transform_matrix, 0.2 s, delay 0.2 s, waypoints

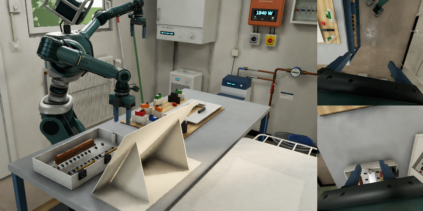R 302 -463 109, 0 0 -100, 79 -61 0, 53. L 447 343 392, 0 0 -100, -57 82 0, 110. Base. Camera 249 -1694 624, 16 93 -34, 99 -16 4
right matrix: 0.610 0.793 -0.003 0.302 0.793 -0.610 -0.002 -0.463 -0.004 -0.001 -1.000 0.109; gripper: 0.053
left matrix: -0.819 -0.574 0.000 0.447 -0.574 0.819 -0.003 0.343 0.002 -0.002 -1.000 0.392; gripper: 0.110
base: 0.000 0.000 0.000

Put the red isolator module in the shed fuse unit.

right matrix: 0.596 0.803 -0.010 0.343 0.803 -0.596 0.002 -0.381 -0.005 -0.009 -1.000 0.108; gripper: 0.056
left matrix: -0.824 -0.566 -0.005 0.447 -0.566 0.824 -0.001 0.342 0.004 0.002 -1.000 0.392
